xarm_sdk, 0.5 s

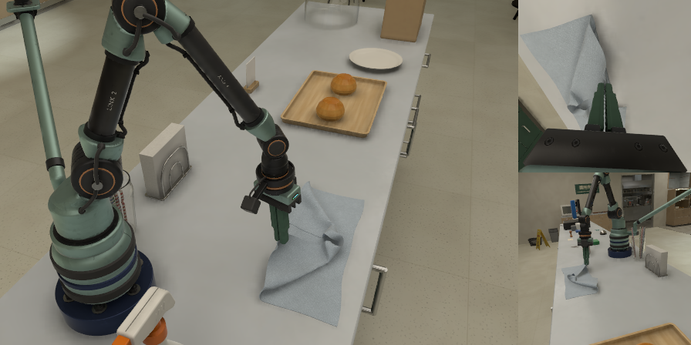R 342 -43 60, 9 -1 -100, -45 89 -5, 2. Camera 47 -614 705, 32 73 -60, 92 -40 -1
arm.set_servo_cartesian([341.9, -43.5, 59.6, -177.0, 4.5, -153.1])
arm.set_gripper_position(22)

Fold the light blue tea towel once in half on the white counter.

arm.set_servo_cartesian([363.9, -123.7, 89.0, -178.7, 2.3, -164.9])
arm.set_gripper_position(0)
